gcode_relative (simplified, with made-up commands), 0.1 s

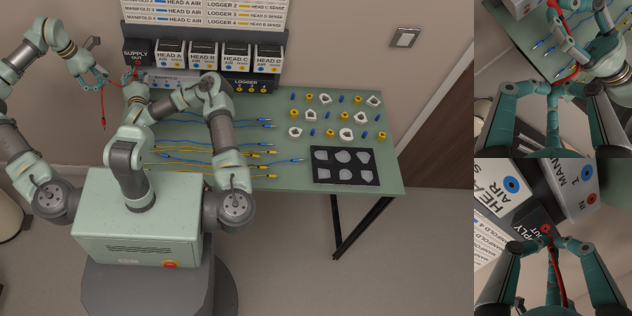R 616 158 1043, 96 24 -15, -28 84 -47, 8, tips 0 -15 147, 8 5 145, -10 7 147. L 533 247 1076, 0 -42 -91, -9 -90 42, 0, tips 0 6 133, 10 -7 133, -6 -4 134. Base. Camera -339 -192 2035, 53 -2 -85, 3 -100 5

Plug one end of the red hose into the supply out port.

T1 G91 G1 X3.6 Y0.6 Z0.6 A-0.1 B-0.7 C0.0 S0.0
T2 G91 G1 X2.9 Y0.1 Z0.1 A0.0 B0.0 C0.0 S0.0
